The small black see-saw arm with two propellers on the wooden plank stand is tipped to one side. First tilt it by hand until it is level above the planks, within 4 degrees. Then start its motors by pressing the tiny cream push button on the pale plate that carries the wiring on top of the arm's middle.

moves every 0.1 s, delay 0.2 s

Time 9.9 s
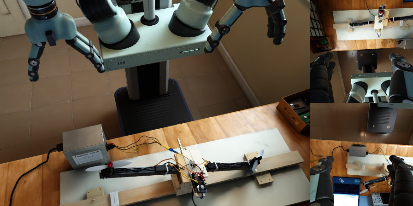C553 R439627377500600500597500525152t500408677i515590678m485590678e412546461 L557607383500600500403500475153t500592677i515409678m485409678e571549470

hold
R507502499500499500500 L499503498500498500500
R518505496500496500500 L498508494500496501500
R532508492500493500500 L497515488500493502500
R543511489500490500500 L496521484499490503500
R549514487500489500500 L494525482499488503500
R550515487500488500500 L494526481500488503500
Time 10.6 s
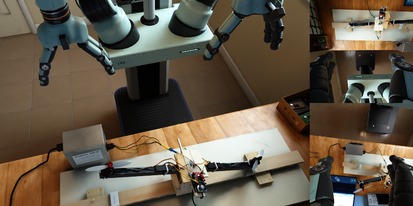C553 R448629375500600500595500532152t500408677i515590678m485590678e414547457 L556612379498600500405498467153t500592677i515409678m485409678e571550468

R549515486500487499500 L494528480500487504500
R548516484499487499500 L494530480499486504500
R548518483499486499500 L494532481499485504500
R547519483499485500500 L494534481500484504500
R545520481500484500500 L495537480500483505500
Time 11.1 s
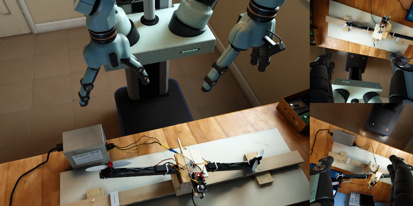C553 R471636368500600501586500550152t500408677i515590678m485590678e422550440 L553625370493600499415493448153t500592677i515409678m485409678e570554459

R542521481500483499500 L494539480500483505500
R537522481499483499500 L494539481501483505500
R532522481499483499500 L494540483501483505500
R527523481499483499500 L495541484501482505500
R522523481499484499500 L496542485501482505500
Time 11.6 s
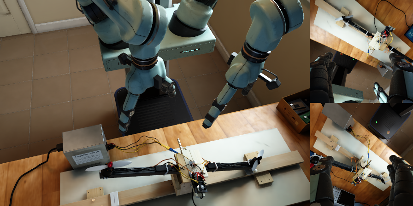C553 R496648358500600501566500575152t500408677i515590678m485590678e435559422 L549646359485599497437488423153t500592677i515409678m485409678e569561449

R515522482499485500500 L496539488501484505500
R510520484499486500500 L496535490501486505500
R505517487499489499500 L498527493501488504500
R502512491500492499500 L499521496501491503500e505509492
R500507495500495500500 L499512498
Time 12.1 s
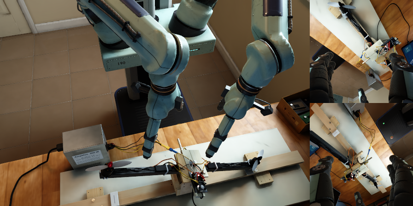C553 R505660349500600500543500590152t500408677i515590678m485590678e443568410 L547666352477597495463487408153t500592677i515409678m485409678e569569440

hold
L500500500500500500500
hold
hold
R501511500 L499500500
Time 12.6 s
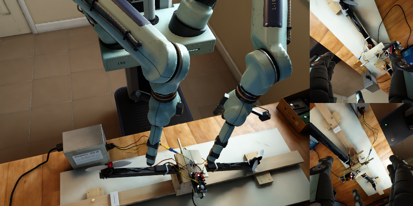C553 R505662347500600500537500593152t500408677i515590678m485590678e444571408 L547671351476597494469487406153t500592677i515409678m485409678e570571438

R501521500 L499501500
R501525500 L498503499
R500522500500500499500 L498506499
R496520499 L497507500
R492518499 L497507500
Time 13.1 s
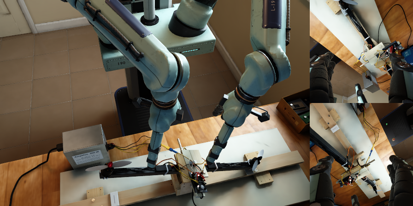C553 R506670347500600500537500593152t500408677i515590678m485590678e445573406 L546672351476597495469487406153t500592677i515409678m485409678e570572437

R491518498 L497508500
R492517498 L497509500
R493516499 L498509500
R494515499 L499508500
R496512499 L500507500
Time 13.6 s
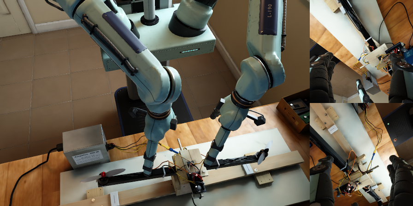C553 R502680346500600500537499593152t500408677i515590678m485590678e443576403 L545676351476597495469487406153t500592677i515409678m485409678e569573436

R497510499 L500506500
R498508500 L500504500
R498506500 L500503500
hold
hold
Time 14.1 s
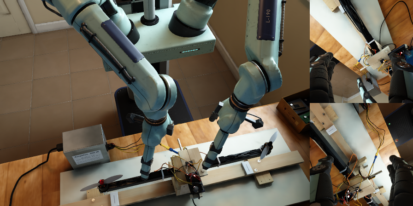C553 R500685346501600500537500593152t500408677i515590678m485590678e442578401 L545679351476597495469487406153t500592677i515409678m485409678e569574435

hold
L499506500
L497512500
L497514500500499500500
L498511499
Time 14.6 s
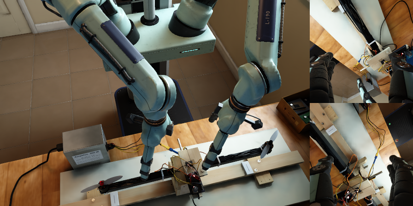C553 R500686346501600500537500593152t500408677i515590678m485590678e442578401 L544681351476597495469487406153t500592677i515409678m485409678e569575434

L499508499
L499507500
L499506500
L499505500
R500497500 L501497501
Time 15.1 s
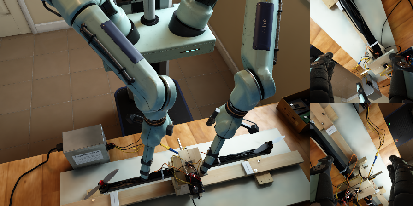C553 R500686346501600500537500593152t500408676i515590678m485590678e442578401 L543686350476597494470487406153t500592676i515409678m485409678e568577433

R500494500 L502488501
R500485500 L503479502
R500479500 L503475502
R500484500 L502483501
R500494500
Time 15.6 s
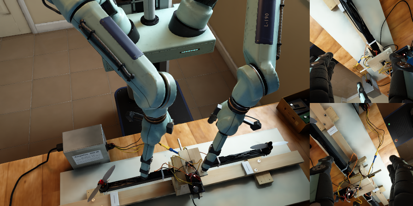C553 R500681346501600500537500593152t500408677i515590678m485590678e441577402 L544681351476597494470487406153t500592676i515409678m485409678e569575434

L500500500
hold
hold
hold
R500489501 L501490501
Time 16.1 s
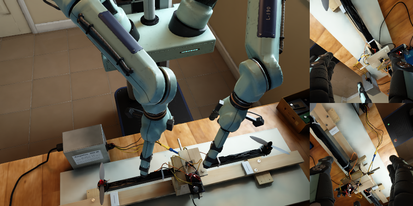C553 R500679346501600500537500593152t500408677i515590678m485590678e441575403 L545678351476597494470487406153t500592677i515409678m485409678e569573436

R500476502 L502479504
R499463507 L503467509e506485516
R498459512 L504462516
R496458518500500501500 L505461522
R495460524 L503464529
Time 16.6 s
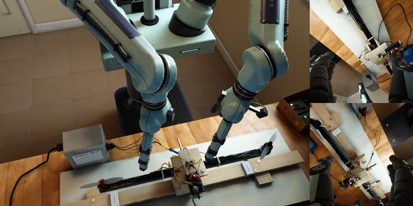C553 R500668347501600500537500593152t500408677i515590678m485590678e440572407 L546668354476597494470487406153t500592677i515409678m485409678e569570439

R494465529 L502468535
R493472532 L501472537
R493480528 L501480532
R494487521 L501487524
R497495511 L500494512
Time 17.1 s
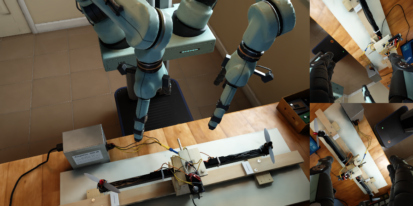C553 R497650361500600499537500593152t500408677i515590678m485590678e435560420 L547651370476597493470486406153t500592677i515409678m485409678e573557457

hold
L500501500
R500500500
hold
hold
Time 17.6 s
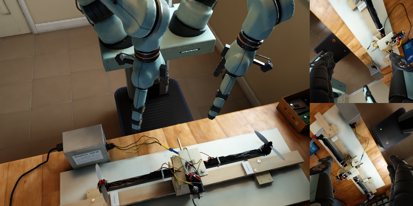C553 R495648365500600500537500593152t500408677i515590678m485590678e432557425 L547649375476597494470487406153t500592677i515409678m485409678e573553463

hold
hold
hold
hold
hold
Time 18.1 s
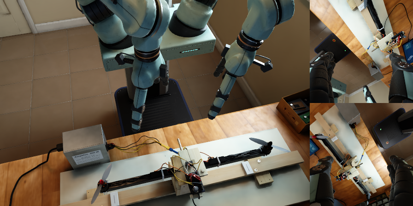C553 R495648365500600500537500593152t500408677i515590678m485590678e432557425 L547649375476597494470487406153t500592677i515409678m485409678e573553462

hold
hold
hold
hold
hold
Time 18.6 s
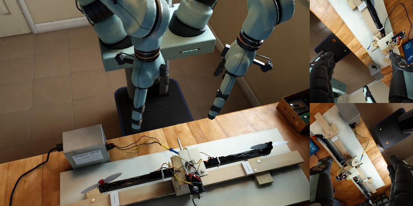C553 R495648365500600500537500593152t500408677i515590678m485590678e432557425 L547649375476597494470487406153t500592677i515409678m485409678e573553462

hold
hold
hold
hold
hold
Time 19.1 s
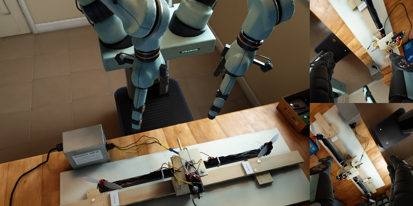C553 R495648365500600500537500593152t500408677i515590678m485590678e432557425 L547649375476597494470487406153t500592677i515409678m485409678e573553462

hold
hold
hold
hold
hold
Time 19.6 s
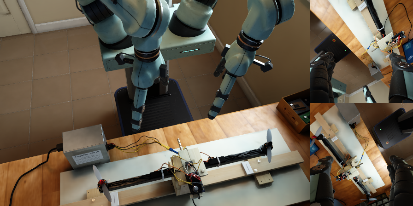C553 R495648365500600500537500593152t500408677i515590678m485590678e432557425 L547649375476597494470487406153t500592677i515409678m485409678e573553462

done
